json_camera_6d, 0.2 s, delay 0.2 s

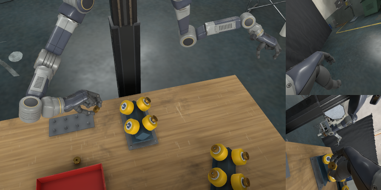R -189 53 888, 61 50 62, 52 -84 17, 21, tips 16 28 124, 24 63 125, 6 65 125, -11 43 56, -22 42 51. L 667 -208 1213, 21 73 65, -94 -5 35, 62, tips 15 -8 124, 24 -85 125, 6 -85 125, -10 -40 67, -21 -39 59. Base. Camera 870, 0 -65 -76
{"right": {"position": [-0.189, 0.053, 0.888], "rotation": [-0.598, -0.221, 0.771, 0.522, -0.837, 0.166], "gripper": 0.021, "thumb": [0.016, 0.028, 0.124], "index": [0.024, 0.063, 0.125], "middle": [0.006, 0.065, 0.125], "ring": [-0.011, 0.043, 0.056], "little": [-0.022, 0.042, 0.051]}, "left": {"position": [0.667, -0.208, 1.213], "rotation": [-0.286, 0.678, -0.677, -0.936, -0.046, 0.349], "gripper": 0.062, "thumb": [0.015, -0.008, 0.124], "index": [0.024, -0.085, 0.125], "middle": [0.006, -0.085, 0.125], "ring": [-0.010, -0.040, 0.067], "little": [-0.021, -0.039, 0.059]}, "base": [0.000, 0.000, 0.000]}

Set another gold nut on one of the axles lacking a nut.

{"right": {"position": [-0.150, 0.035, 0.903], "rotation": [-0.683, -0.010, 0.730, 0.295, -0.918, 0.264], "gripper": 0.006, "thumb": [0.017, 0.044, 0.119], "index": [0.022, 0.055, 0.122], "middle": [0.006, 0.057, 0.122], "ring": [-0.011, 0.044, 0.055], "little": [-0.021, 0.041, 0.052]}, "left": {"position": [0.667, -0.208, 1.213], "rotation": [-0.286, 0.677, -0.678, -0.936, -0.046, 0.349], "gripper": 0.062, "thumb": [0.015, -0.009, 0.124], "index": [0.024, -0.084, 0.125], "middle": [0.006, -0.085, 0.125], "ring": [-0.010, -0.040, 0.066], "little": [-0.021, -0.039, 0.059]}, "base": [0.000, 0.000, 0.000]}
